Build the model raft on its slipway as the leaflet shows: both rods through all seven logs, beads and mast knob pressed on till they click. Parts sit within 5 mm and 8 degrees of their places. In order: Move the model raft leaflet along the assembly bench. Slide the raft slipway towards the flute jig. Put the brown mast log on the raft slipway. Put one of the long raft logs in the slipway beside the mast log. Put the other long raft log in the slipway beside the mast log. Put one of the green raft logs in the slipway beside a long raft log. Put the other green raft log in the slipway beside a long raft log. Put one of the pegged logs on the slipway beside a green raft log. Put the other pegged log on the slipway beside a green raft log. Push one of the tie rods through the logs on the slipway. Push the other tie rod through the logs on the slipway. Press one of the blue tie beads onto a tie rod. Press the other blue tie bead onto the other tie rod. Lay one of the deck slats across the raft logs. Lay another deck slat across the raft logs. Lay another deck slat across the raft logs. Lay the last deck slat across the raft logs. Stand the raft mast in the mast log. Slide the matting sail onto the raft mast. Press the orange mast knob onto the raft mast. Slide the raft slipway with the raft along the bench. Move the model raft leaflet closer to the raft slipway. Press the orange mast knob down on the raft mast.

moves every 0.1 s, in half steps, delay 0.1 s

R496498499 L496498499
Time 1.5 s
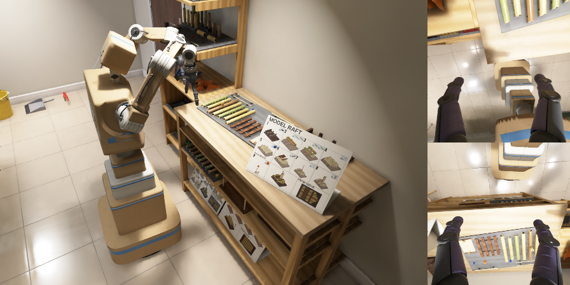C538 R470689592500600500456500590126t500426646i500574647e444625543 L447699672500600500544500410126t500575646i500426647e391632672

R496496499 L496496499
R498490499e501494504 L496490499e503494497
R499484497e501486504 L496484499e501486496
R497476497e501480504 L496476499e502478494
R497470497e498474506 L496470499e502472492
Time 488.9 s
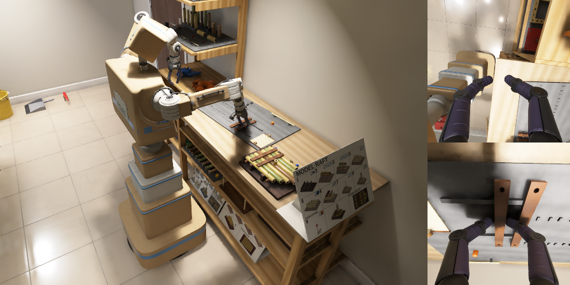C538 R547751617525595518440500580024t500480646i500520647e518661556 L437710681493600504575503566020t500519646i500482646e394623699

Rt500505500
Rt500501500i500498499
Rt500506497i500491496
Rt500511495i500484493
Rt500513494i500480491
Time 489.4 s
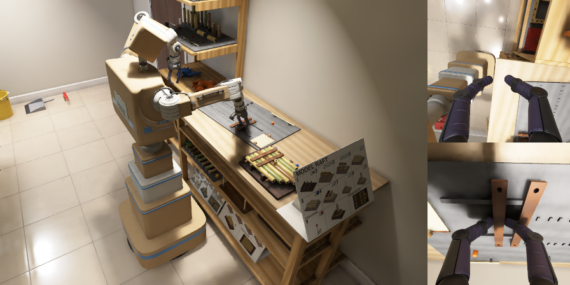C538 R547751617525595518440500580016t500484646i500516647e518662556 L437710681493600504575503566020t500519646i500482646e394623699

hold
Ri500481492
hold
R498496498
R498486498
R498472498
R499458496
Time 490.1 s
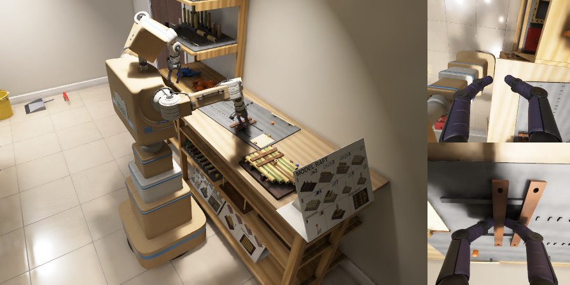C538 R547749618525595518440500580015t500485645i500516646e518660556 L437710681493600504575503566020t500519646i500482646e394623699

R498444498
R498428498
R498416498e493450495
R498426498e490454500
R498442498
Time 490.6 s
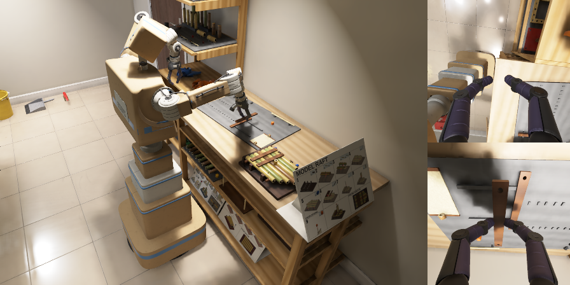C538 R547732617525595519440500580015t500485645i500516646e517649554 L437710681493600504575503566020t500519646i500482646e394623699

R498470498
R498490498
hold
hold
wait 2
R499498494
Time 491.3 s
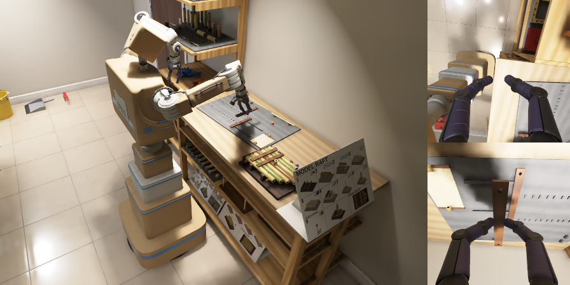C538 R547727617525595518440500580015t500485645i500516646e516647554 L437710681493600504575503566020t500519646i500482646e394623699

hold
hold
hold
R502496474
R509494447
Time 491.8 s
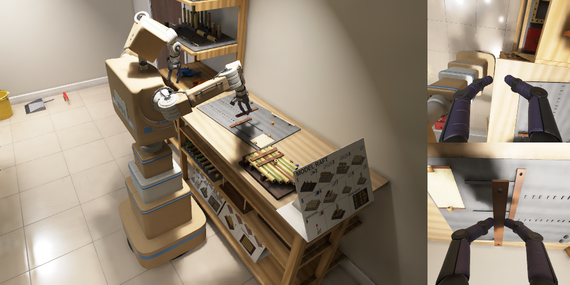C538 R547727617525595518440500580015t500485645i500516646e516647554 L437710681493600504575503566020t500519646i500482646e394623699

R516492417
R521492400502502502500
R523492388500504502500
R524492382e511492396
R524490382500502500500
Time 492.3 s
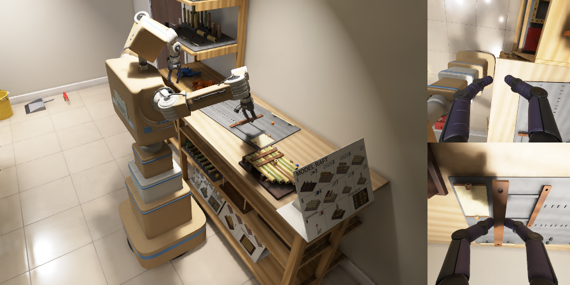C538 R553725589525595518442500581015t500485645i500516646e523645526 L437710681493600504575503566020t500519646i500482646e394623699

R522490382500502502500
R524492380500504502500
R524492382
R524490382498502500500
R524490380498504500500
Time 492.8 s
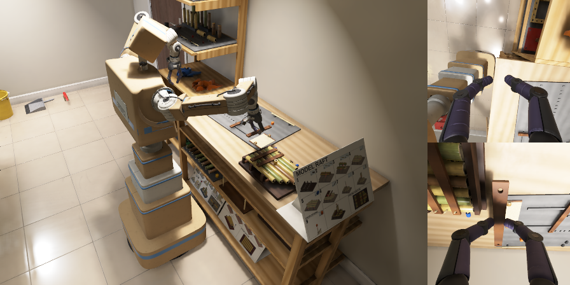C538 R558724561525595518443499582015t500485645i500516646e520646503 L437710681493600504575503566020t500519646i500482646e394623699

R523490384e468512424
R523494386
R519506400498502500500
R514522417498504500500
R508536451
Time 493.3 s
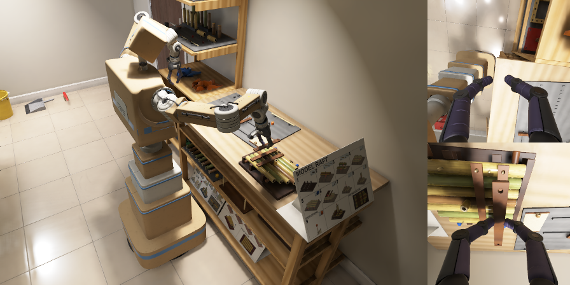C538 R565725529525595518445499584015t500485645i500516646e510653479 L437710681493600504575503566020t500519646i500482646e394623699

R503538484
R498524498
hold
R496496501
hold
